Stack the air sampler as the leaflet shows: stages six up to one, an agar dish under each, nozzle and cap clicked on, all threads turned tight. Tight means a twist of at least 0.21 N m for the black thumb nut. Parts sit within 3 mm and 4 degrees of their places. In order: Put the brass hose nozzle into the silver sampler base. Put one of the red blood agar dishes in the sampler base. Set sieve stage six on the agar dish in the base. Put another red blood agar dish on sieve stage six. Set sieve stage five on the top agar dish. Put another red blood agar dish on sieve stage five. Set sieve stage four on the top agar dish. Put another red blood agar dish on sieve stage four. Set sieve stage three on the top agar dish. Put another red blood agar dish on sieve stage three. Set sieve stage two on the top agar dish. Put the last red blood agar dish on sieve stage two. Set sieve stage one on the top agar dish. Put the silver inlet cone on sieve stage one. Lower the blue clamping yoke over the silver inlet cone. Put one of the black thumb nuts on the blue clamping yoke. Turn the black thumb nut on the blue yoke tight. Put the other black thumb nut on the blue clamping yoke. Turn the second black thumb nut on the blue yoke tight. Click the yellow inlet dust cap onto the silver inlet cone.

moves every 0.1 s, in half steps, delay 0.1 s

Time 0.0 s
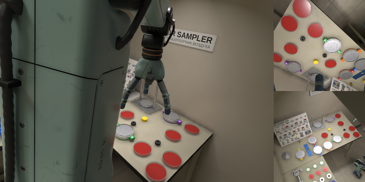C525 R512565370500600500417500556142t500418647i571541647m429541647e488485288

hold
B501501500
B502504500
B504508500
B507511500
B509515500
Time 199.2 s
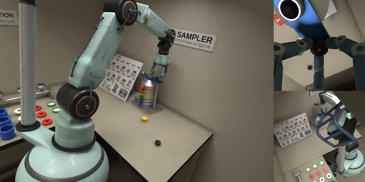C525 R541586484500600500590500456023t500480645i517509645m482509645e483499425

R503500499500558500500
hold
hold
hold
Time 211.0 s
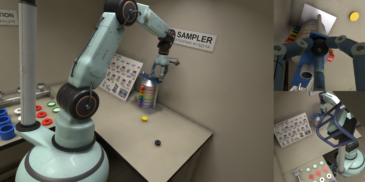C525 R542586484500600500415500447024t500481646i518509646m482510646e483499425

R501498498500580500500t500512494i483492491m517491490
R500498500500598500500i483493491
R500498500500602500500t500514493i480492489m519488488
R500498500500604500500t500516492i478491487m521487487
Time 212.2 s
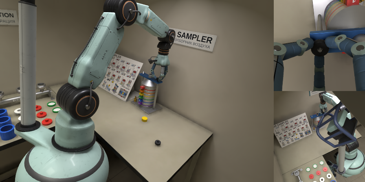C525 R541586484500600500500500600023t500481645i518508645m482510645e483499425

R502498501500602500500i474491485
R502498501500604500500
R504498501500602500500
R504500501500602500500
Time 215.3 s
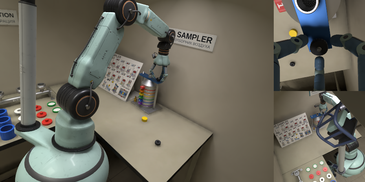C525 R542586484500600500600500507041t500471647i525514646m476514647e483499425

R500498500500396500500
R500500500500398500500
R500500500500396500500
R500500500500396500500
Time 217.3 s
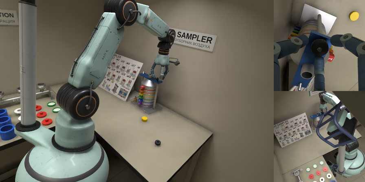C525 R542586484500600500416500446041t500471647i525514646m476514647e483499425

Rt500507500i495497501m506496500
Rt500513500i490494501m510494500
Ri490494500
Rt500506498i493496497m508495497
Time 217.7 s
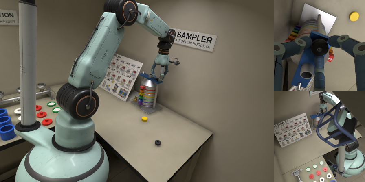C525 R542586484500600500416500446028t500479647i519511648m481511648e483499425

Rt500509494i487493492m515491491
Rt500513492i483490489m519489488
R500500500500506500500t500514493
R501500498500542500500i483491490m519489489
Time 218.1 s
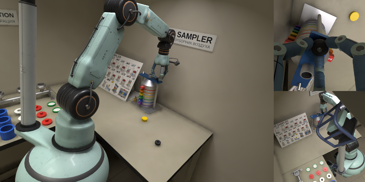C525 R542586484500600500416500446024t500481646i518510646m482510646e483499425

R501498498500582500500
R500498500500598500500t500513494i483493491m518489490
R500500500500600500500t500515492i480493489m520487487
R500500500500602500500t500517491i477491487m522485485
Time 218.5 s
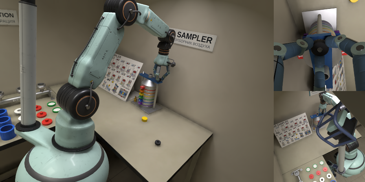C525 R542586484500600500400500502024t500481646i519508646m483511646e483499425

R500498500500604500500t500519490i475490485m525484483
R500498500500604500500
R500498500500604500500i474491485m524484484
R500498500500602500500
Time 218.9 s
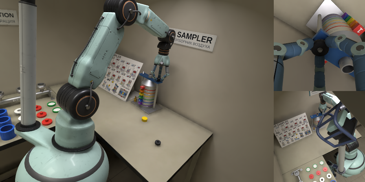C525 R542586484500600500430500571023t500481645i518508646m483510646e483499425

R501500503500602500500
R501500503500604500500
R502498501500604500500
R502500501500604500500
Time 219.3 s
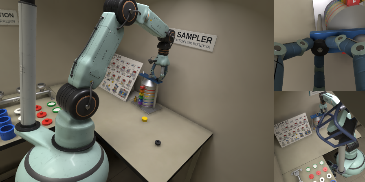C525 R541587484500600500500500600023t500481646i518509646m483510646e483499425

R502500501500602500500
R502498501500602500500
R504500501500602500500
R504500501502602501500
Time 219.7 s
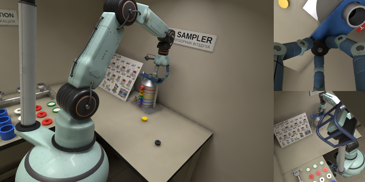C525 R541587484500600499569500572023t500481646i518509646m482509646e483499425

R504500501502602501500
R504500501500602500500
R504500501500602500500
R504500499500602500500
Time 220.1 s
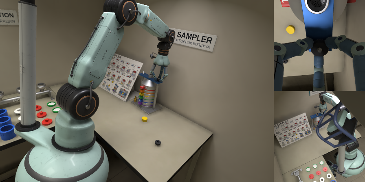C525 R541587484500600500600500503023t500481646i518509646m482509646e483499425

R504500499500604500500i475491486m526486484
R503500499500602500500
R503500499500596500500
R503500499500560500500
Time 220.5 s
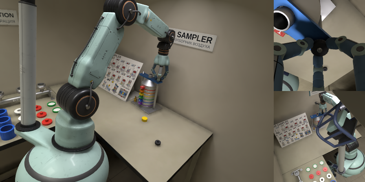C525 R541587484500600500574500433023t500481646i517511646m481508646e483499425

Ri477489486m527488483
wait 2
Rt500510496i488494494m515494493
Rt500501500i499500500m500499500
Rt500498500i502501500m498500500
Rt500496500i503502500m497501500
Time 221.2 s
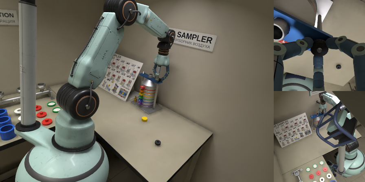C525 R541587484500600500561500421026t500480646i517511646m480509646e483499425

Rt500494500i506503500m495504500
Rt500493500m495505500
Rt500495500m497504500
Rt500498500
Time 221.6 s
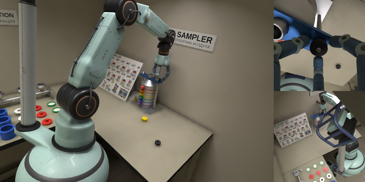C525 R542587484500600500561500421039t500472646i523514646m475512646e483499425

R500500500500478500500i501500500
R500500500500436500500
R500500500500408500500
R500500500500398500500
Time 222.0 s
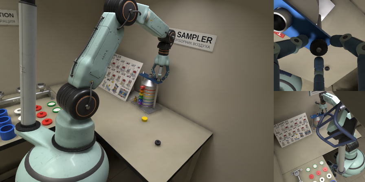C525 R542587484500600500583500444041t500472646i524514646m475514646e483499425

R500500500500398500500
R500500500500398500500
R500500500500398500500
R500500500500396500500
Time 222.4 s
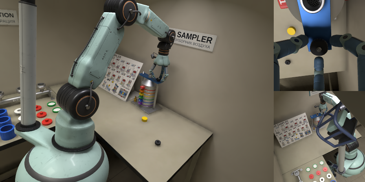C525 R542587484500600500599500517041t500472646i524514646m475514646e483499425

R500500500500396500500
R500500500500398500500
R500500500501398498500
R500498500501398498500
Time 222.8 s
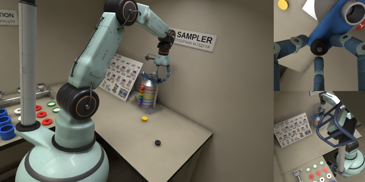C525 R542587484500600500559500581041t500472646i524514646m475514646e483499425

R500498500500398500500
R500500500500398500500
R500500500500396500500
R500500500500398500500
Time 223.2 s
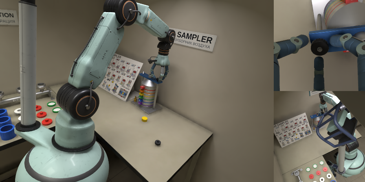C525 R542587484500600500485500599041t500472646i524514646m475514646e483499425

R500500500500398500500
R500500500500398500500
R500500500501398498500
R500500500501400498500
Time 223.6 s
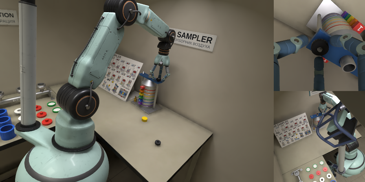C525 R542586484500600500421500561041t500472646i524514646m475514646e483499425

R500500500500398500500
R500500500500396500500
R500500500501398498500
R500498500501398498500
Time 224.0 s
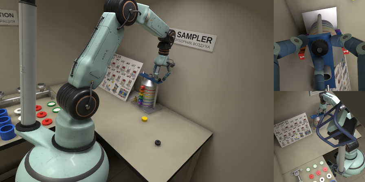C525 R542586484500600500401500489041t500472646i524514646m475514646e483499425

R500498500500418500500
R500500500500460500500
hold
R500500500
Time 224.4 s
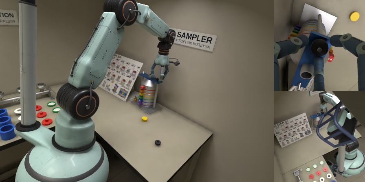C525 R542586484500600500416500445041t500472646i524514646m475514646e483499425

Rt500511500i491495500m510495500
hold
Rt500508500i493496500m508496500
Rt500505497i492495496m509495495
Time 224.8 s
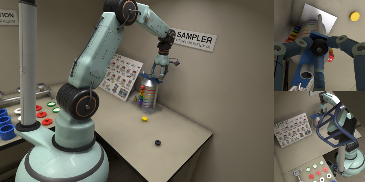C525 R542586484500600500416500446027t500479647i519511647m480511647e483499425

Rt500514492i482489489m520489488
Rt500522487i472484481m529484480
R500500500500522500500i472485481m529484480
R500498500500562500500
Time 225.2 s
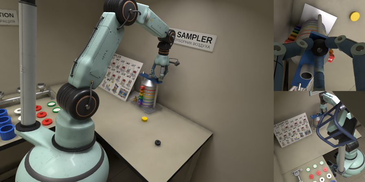C525 R542587484500600500415500448023t500481645i517509646m482509646e483499425

R500498500500588500500t500518491i475489485m525486484
R500498500500596500500t500517492i476491486m523486485
R500498500500600500500i475491485
R500500500500602500500t500519490i472489482m526483482
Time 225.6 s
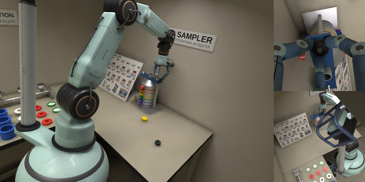C525 R542587484500600500400500510023t500481645i518508646m482511646e483499425

R500500500500600500500t500521488i469487479m529482479
R500500500499600502500t500523487i468487478m530481478
R501500503499598502500
R501500503500598500500
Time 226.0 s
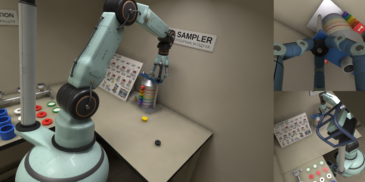C525 R542587484500600500434500575023t500482645i518508645m482510646e483499425

R501500503500600500500
R501500503500602500500
R502500501500600500500
R502500501500600500500i467488478
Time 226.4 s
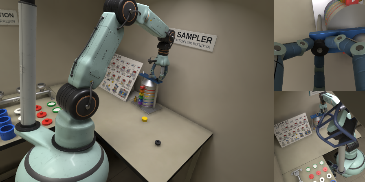C525 R541587484500600500502500600023t500482645i518508645m482510646e483499425

R504500501500600500500
R504500501500598500500
R504500501500598500500
R504500501500600500500
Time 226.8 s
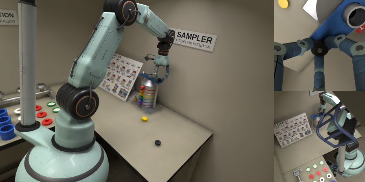C525 R541587484500600500562500578023t500481645i518508645m482510646e483499425

R504500501500600500500i467489478m529481478
R504500499500602500500
R504500499500582500500
R504500499500552500500
